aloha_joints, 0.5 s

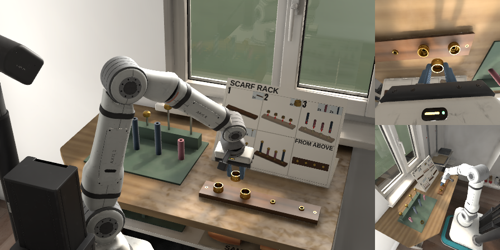R joints 45 9 121 21 39 -60, 415 -288 89, 31 0 -95, 1 100 0, 31. Torso joints 331. Base. Camera -860 -609 1038, 81 31 -51, 35 -94 -1
[0.790, 0.154, 2.119, 0.361, 0.676, -1.040, 0.28, 0.331, 0.000, 0.000, 0.000]

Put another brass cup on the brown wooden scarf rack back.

[0.972, 0.305, 1.905, 0.367, 0.780, -1.202, 0.00, 0.331, 0.000, 0.000, 0.000]
